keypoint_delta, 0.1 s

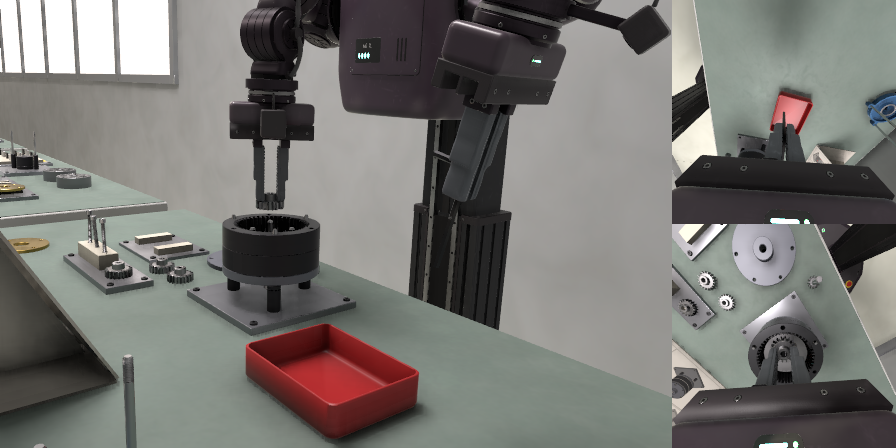R -86 141 812, 0 100 0, 98 0 18, 17. L 107 70 482, -19 97 17, -66 0 -75, 5. Base. Camera 293, 1 22 98, 100 -4 0

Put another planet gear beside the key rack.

R482499517517500504483500498 L500500500503500504497500497 B500500500
